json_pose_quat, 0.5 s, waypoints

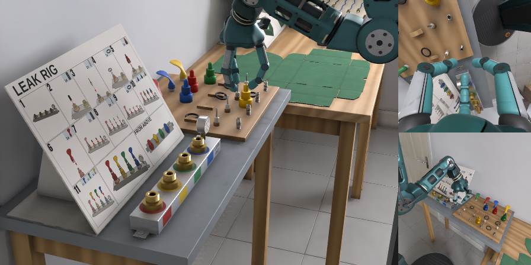R 321 -107 123, 0 0 -100, -46 89 0, 33, tips 0 -25 152, 22 12 152, -22 12 152. Base. Camera 262 1167 605, 11 -90 -43, -99 -12 0
{"arm": {"position": [0.321, -0.107, 0.123], "rotation": [0.001, 0.235, -0.972, -0.001], "gripper": 0.033, "thumb": [0.000, -0.025, 0.152], "index": [0.022, 0.012, 0.152], "middle": [-0.022, 0.012, 0.152]}, "base": [0.000, 0.000, 0.000]}

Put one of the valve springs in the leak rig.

{"arm": {"position": [0.322, -0.121, 0.069], "gripper": 0.034, "index": [0.022, 0.013, 0.152], "middle": [-0.022, 0.013, 0.152]}}
